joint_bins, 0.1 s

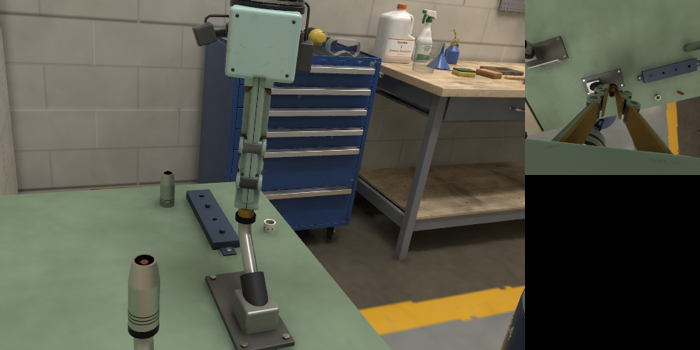R joints -9 24 137 0 20 168, 528 82 179, 0 0 -100, 37 -93 0, 19. Torso joints 162. Camera 295 646 461, 33 -86 -39, -91 -39 11

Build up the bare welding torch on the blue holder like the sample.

128 128 128 128 128 100 43 128
